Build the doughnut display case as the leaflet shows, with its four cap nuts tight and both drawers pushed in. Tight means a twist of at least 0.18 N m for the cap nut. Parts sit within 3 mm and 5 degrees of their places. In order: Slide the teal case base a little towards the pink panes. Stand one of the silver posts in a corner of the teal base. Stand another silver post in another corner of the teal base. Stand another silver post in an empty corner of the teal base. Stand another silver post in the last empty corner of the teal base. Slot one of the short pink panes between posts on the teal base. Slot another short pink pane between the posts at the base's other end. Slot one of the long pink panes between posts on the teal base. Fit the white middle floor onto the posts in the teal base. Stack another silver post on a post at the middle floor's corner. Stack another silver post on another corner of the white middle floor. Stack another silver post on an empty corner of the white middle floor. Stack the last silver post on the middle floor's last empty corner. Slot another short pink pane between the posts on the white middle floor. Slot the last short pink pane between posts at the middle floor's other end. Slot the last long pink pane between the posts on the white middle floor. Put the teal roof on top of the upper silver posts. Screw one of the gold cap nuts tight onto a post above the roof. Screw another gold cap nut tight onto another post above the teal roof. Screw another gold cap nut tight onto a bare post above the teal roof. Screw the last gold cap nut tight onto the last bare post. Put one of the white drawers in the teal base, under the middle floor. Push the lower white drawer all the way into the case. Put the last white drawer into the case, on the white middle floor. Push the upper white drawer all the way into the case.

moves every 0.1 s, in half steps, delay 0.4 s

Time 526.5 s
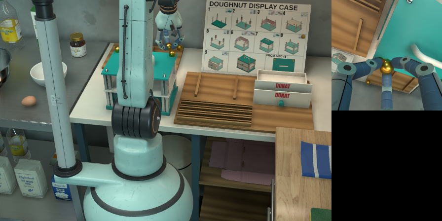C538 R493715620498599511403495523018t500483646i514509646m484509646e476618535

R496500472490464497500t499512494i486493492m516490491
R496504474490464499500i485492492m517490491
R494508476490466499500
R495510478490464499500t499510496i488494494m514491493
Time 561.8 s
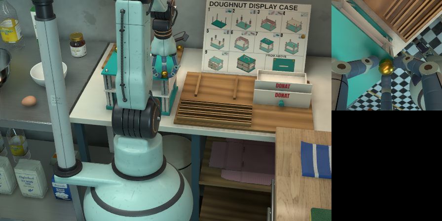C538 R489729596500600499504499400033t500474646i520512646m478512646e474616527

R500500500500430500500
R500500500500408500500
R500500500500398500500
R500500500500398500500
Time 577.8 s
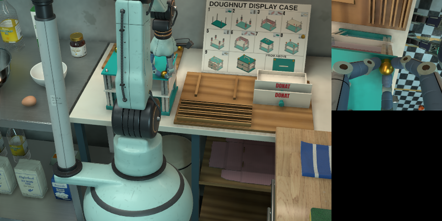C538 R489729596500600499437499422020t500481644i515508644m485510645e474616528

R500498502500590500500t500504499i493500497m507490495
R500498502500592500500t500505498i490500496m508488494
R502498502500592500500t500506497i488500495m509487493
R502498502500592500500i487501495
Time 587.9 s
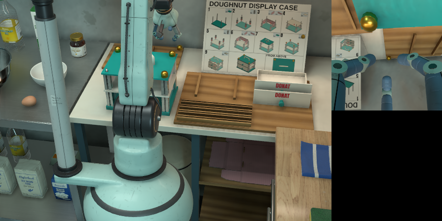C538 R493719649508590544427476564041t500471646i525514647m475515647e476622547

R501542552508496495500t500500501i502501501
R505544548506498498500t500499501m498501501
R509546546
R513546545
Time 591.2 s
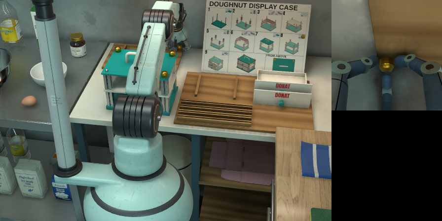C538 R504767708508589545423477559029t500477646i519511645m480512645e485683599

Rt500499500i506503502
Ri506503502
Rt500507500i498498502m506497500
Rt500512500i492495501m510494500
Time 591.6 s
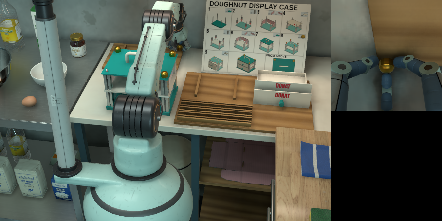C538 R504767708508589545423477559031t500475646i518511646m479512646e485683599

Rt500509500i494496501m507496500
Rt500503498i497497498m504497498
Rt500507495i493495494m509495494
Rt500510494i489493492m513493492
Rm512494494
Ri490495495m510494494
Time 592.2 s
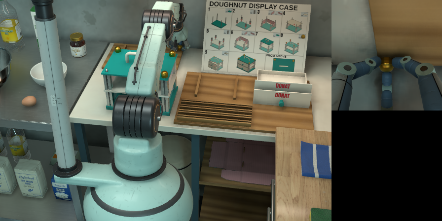C538 R504767708508589545423477559021t500481648i515510648m484510648e485683599

hold
hold
hold
hold
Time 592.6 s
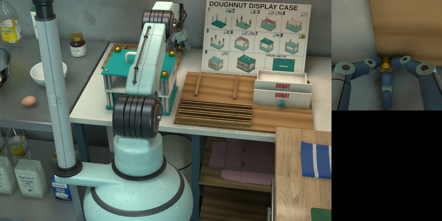C538 R504767708509589545423478559019t500481646i514508645m485509645e486683599

R498498500
R498494500
R500492498t500508496i492497496m508495496
R500490498t500506497i494498497m506496497
R500490496
R500492496
R500494498
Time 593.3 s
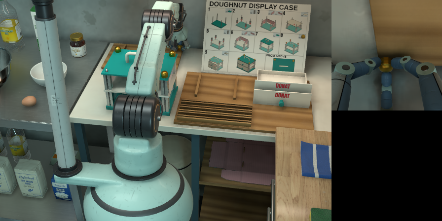C538 R504767708508589545423478559019t500481646i514508645m485508645e485682599

hold
hold
hold
R499488492502500500500
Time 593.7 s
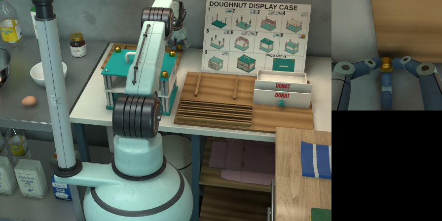C538 R504765707508589545423477559019t500481646i514509645m485509645e485681598

R497476482504502500500
R492466466506502500500
R485464453506500500500
R484464445506500500500
R484466443506500500500
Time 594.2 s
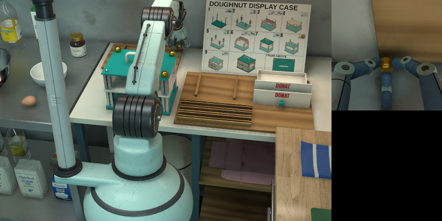C538 R504763706509589546423477559019t500481646i514509645m485509645e485676597

R484468443504500500500t500506497i494496497m508496496
R484470445504500500500
R486466447t500506498m507496497
R486462447502500498500
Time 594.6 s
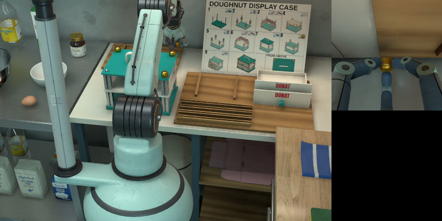C538 R501756696509586550423474558019t500481646i514509645m485509645e483658588

R487458451t500507497i493496496m508495496
R485454453t500506498i494497498m507496497
R485452453t500506497i493496497
R487454455t500507497i492495497m509495496
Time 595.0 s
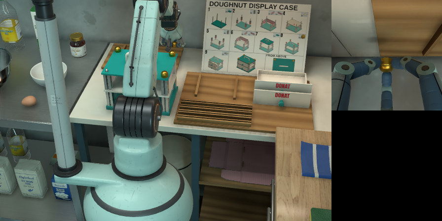C538 R498748684510584553423473557019t500481646i514509645m485509645e481645578

R485454455t500508496i490494495m510494495
R485454455t500509496m511494494
R481454455496500500500t500507496i491494495m508495495
R479456455494498500500t500506497i493495496m507496496
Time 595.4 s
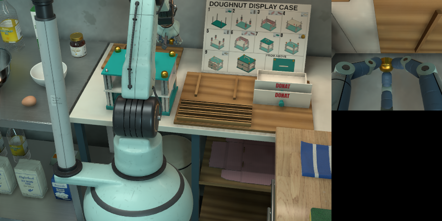C538 R495739674510584554423473557019t500482646i514509645m485509646e479635568

R475458456494498500500t500507497i491494495m508495496
R473460456494498500500t500509496i490494494m509495495
R471462456492498501500
R471460456492496501500
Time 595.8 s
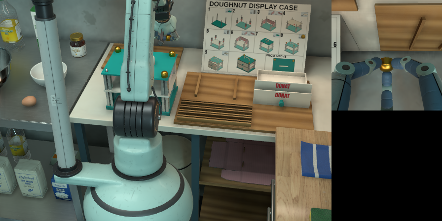C538 R491729664510585552423474558018t500482645i514509646m486508645e476628557

R469464458492494501500
R465468460494492500500
R459474461494488500500
R453478461496480498500
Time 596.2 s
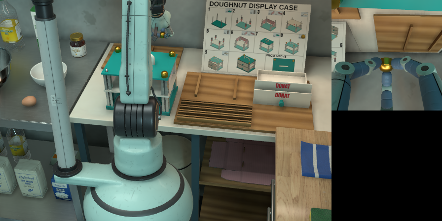C538 R485720654509587549422476557018t500482645i514509645m486508645e474622547

R451480463496476498500
R449480463496476500500
R449484461496478500500
R449484461498478500500
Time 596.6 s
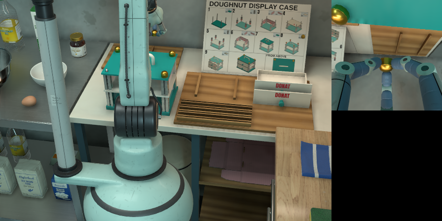C538 R477714645506589546417479552018t500482645i514509645m486508645e473619537

R451486463498476500500
R456490465498474502500
R460496467498472502500t500507497i493494496m507496497
R464500470500472502500t500508496i492493495m508495496
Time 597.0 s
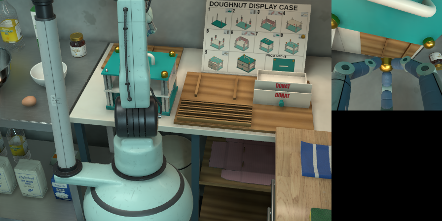C538 R466710637499590544409480537018t500482645i514509645m486508645e472617529

R466504470500472502500t500507497i493494496m507496497
R466504470500472504500t500505498i495495497m505497498
R468504470500472504500
R468502470500472502500t500506498i494495497
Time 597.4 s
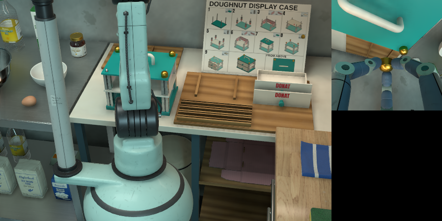C538 R456708629490590543404480519018t500482645i514509645m486508645e472615523

R468504468500472502500i494496497
R468504470500472502500
R470506472500472504500
R470508472500470504500t500508497i492494496m507496497
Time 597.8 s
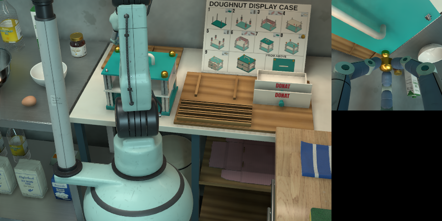C538 R449709623480589540402478499018t500481646i514508645m486508645e473615520

R476518472502470504500t500509496i491493495m508495496
R484526473502472504500i490493495m509495495
R488530475502474504500
R490534477502474502500
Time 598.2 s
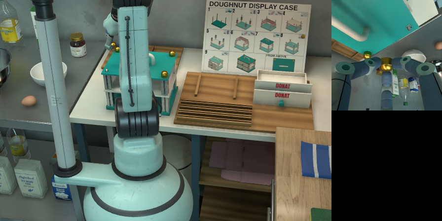C538 R442710616470589535405477478018t500482646i514509645m486508645e473615518

R493534478502474502500
R495532482502478502500t500507497i492494496m506496497
R497528490500484502500t500505498i494495497m504497498
R500524496500490500500
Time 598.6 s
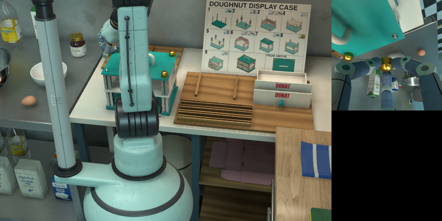C538 R438716610461587530412475459017t500482646i514509645m486508645e473615519

R500514498500494500500
hold
hold
hold
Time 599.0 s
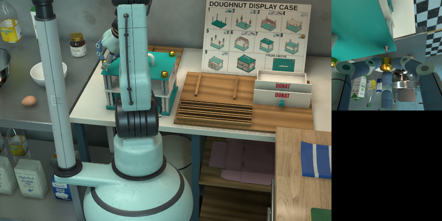C538 R437723607456586525420475446018t500482646i514509646m486508645e472616523

hold
R502502500502500504500
R502504500505500508500
R502504500507500510500
R502504500507500508500
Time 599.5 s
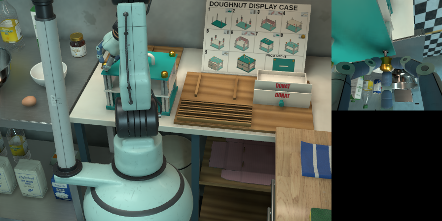C538 R437724607456586524421475445018t500482646i514509646m486508645e472616524

R502504500
R500504500
R500504500
hold
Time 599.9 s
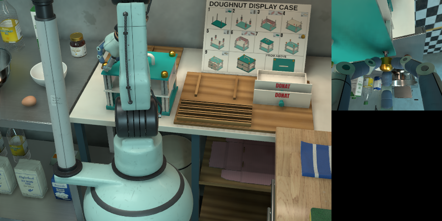C538 R437724607451583527422473444018t500482646i514509646m486508645e472616524

R500502500
R500502500
R500502500
R500502502t500503499i496498498
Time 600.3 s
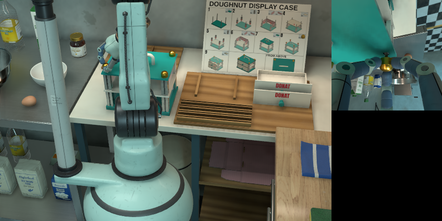C538 R437725607451582528422472443018t500482646i514509646m486508645e472616525

R500504502
R500500500i496497498
hold
hold
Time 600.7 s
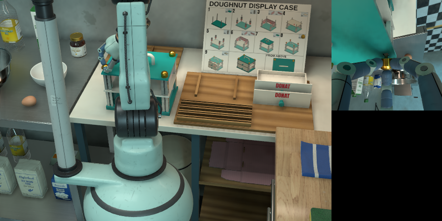C538 R437726607451582528422472444013t500484645i513508645m489506644e472616525

hold
hold
hold
hold
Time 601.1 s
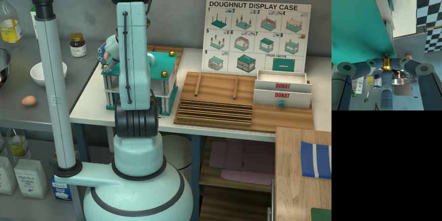C538 R437726607451582528422472444013t500484645i513508645m488506644e472616525

R502500500502500504500
R504502500502500506500
R504502500502500506500t500503499m502499500
R504502500502500506500
R502502500502500504500m503499499
R502502500m503498498
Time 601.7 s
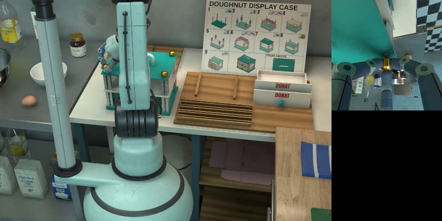C538 R437726607449581528423472443013t500484645i513508645m489506644e472616525

R500500500500502502500t500501500
R500500500
R500500500500500500500t500502500i496498499m503498499
Rt500502499
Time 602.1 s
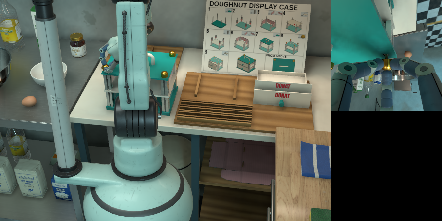C538 R438726606447579530424470443012t500486645i512508645m488507645e473616525

Ri497498499
R500502502t500500499i499499499m501500499
Rt500498501i501501500m499501500
Rt500496501i503502500m497502500
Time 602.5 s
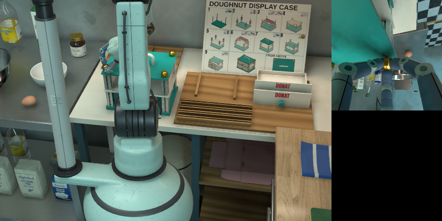C538 R438726606446579530424469443011t500486645i512507645m488506644e473616525

hold
Rt500498500i502501500m498501500
Rt500496500i504502500m496502500
Rt500495500i505503501m495503501
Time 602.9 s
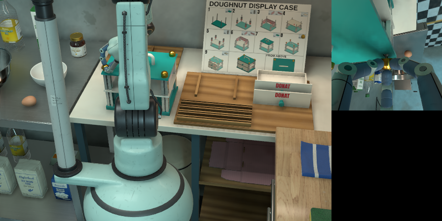C538 R438726606446579530424469443012t500485645i512507645m488507644e473616525

Rt500495501i505503502m495503502
Rt500496501i504502501m496502502
Rt500494501i506503501m494503501
hold
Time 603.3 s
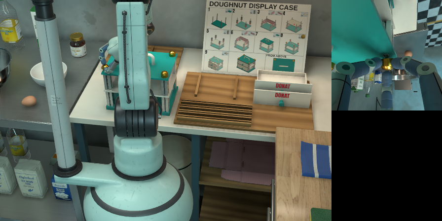C538 R438726607446579530424469443021t500481646i516509645m484509644e473616525

hold
hold
hold
hold
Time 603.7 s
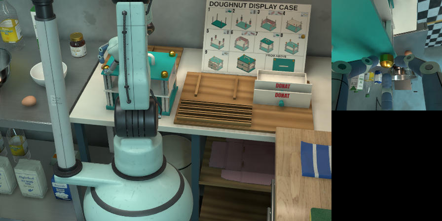C538 R438726607446579530424469443035t500474647i522513647m478512646e473616525

R498500500498498494500
R496500500495496488500m499501500
R494500500493494480500
R494500500490492475500
R494500502488492473500
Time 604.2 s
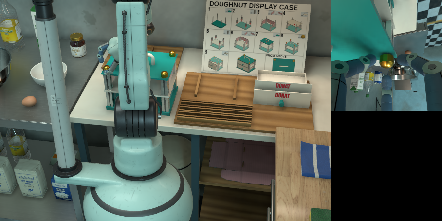C538 R438726606447580529423470443039t500472647i524514647m476514646e473616525

R494500502488492473500t500499500i501501500
R494500502492488474500
R496502502495482478500
R498502502497478482500
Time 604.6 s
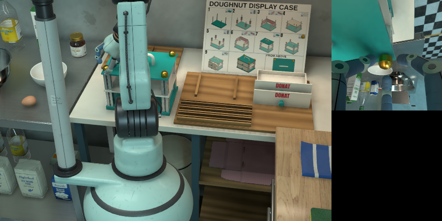C538 R437726606460589521422479441040t500472647i524514647m475514646e472616526

R498502502499474482500
R498502500499474482500
R498502500497474484500
R498502500497474484500
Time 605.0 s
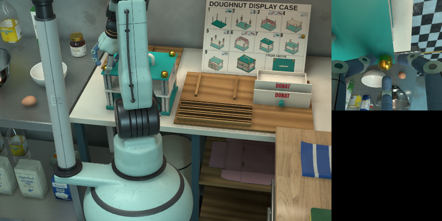C538 R437727607474596513427489432042t500471647i525515647m475514646e471617530

R498504500499474484500
R498502500499472488500
R498502500499472492500i499499500
R498502502499470492500
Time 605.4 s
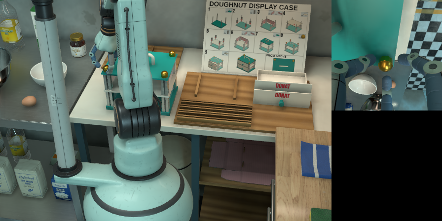C538 R436727607484598507441496419042t500471647i525515647m475514646e469617533

R500502500500470494500t500502500i498499500m501499500
R500502500498470494500t500501500i499500500m501500500
R500502500498470494500i499499500
R498502500500470494500i501500500
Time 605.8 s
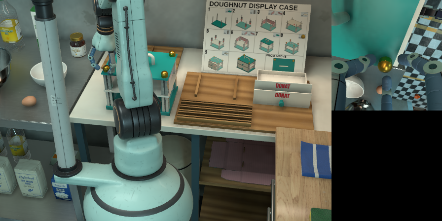C538 R436728607491599504460500408041t500471647i525514647m475514646e468618536

R500504500500470494500i501500500
R500504500500470494500
R500502500500470496500t500501500i499500500m501499500
R500500500500474496500
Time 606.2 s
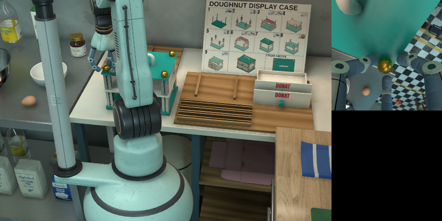C538 R436728607495600502482501402039t500472647i524514647m476514646e467619537

R500500500500478496500
R498502500500482496500
R498502500500488498500
R500500500500494498500
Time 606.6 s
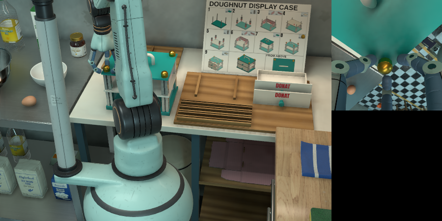C538 R436729607498600500503500400038t500473647i524514647m476514646e466619539

hold
hold
hold
R500500504t500503499i497498499m503498499
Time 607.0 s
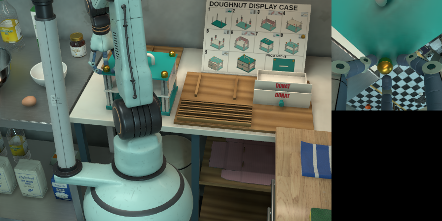C538 R436729607500600500513500401038t500473647i523514647m477514646e466619539

R498500506t500507498i492495497m507496497
Rt500510500i491495500m508495500
Rt500510501i492495501m508495501
Rt500499500i500499500m499500501
Rt500502497i495497496m504498497
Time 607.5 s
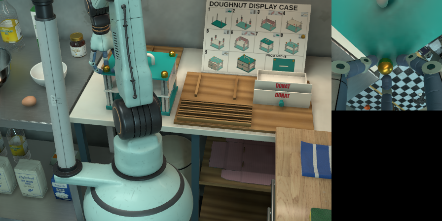C538 R436729607500600500513500401031t500476646i520512646m480512645e465620540

Rt500507494i489493492m510495493
Rt500510495i487493492m512494493
Rt500508496m510494494
Rt500504498i494496496m505497497
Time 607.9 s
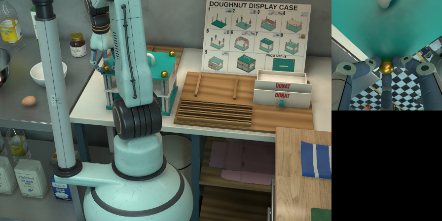C538 R436729607500600500513500401022t500480646i517510646m483509646e465620540

Ri494496497
hold
hold
Ri493495497
hold
R500496500
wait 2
R500498500500518500500
R498498500500540500500
R500500500500564500500m504497498
R500500500500580502500t500506498i492494495m506496497
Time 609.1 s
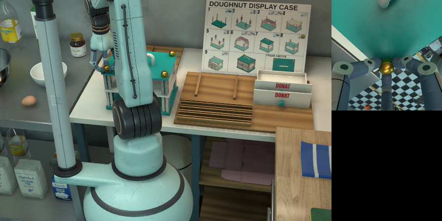C538 R436729607500600500513500401021t500481645i516509645m484509644e465620540

R500500500500588502500t500507497i490493494m507495496
R500500500500588500500t500508496i489493493m509494495
R498500500500590500500i489493494
R498500500498590500500
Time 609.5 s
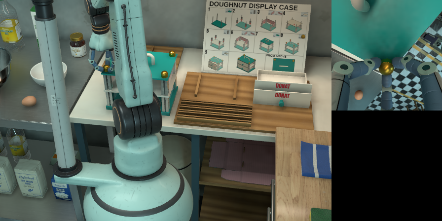C538 R436728607500600500470500405020t500481645i516509645m485509644e465620540

R500500500498590500500i490493495
R500500502500590500500
R500500500500590500500
R500500500500590500500
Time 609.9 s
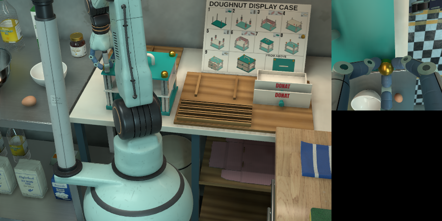C538 R436728607500600500417500444020t500481645i515508644m485508644e465620540

R502500502500588500500
R502500502500590500500
R500500500500590500500
R500500500500590500500
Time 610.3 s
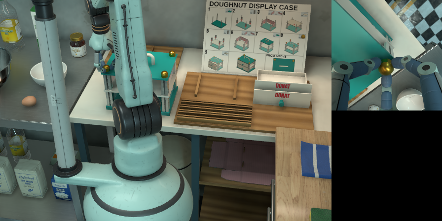C538 R436729607500600500400500508020t500481645i515508645m485508644e465620540

R500500500500590500500
R500500500500590500500
R502500500500588500500
R502500500500588500500
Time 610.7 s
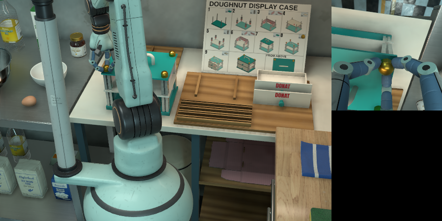C538 R436729608500600500427500569020t500481645i515509645m485508644e465620540

R502500500500590500500i490492494m508494496
R502500498500592500500
R500500498500592500500
R500500498500590500500
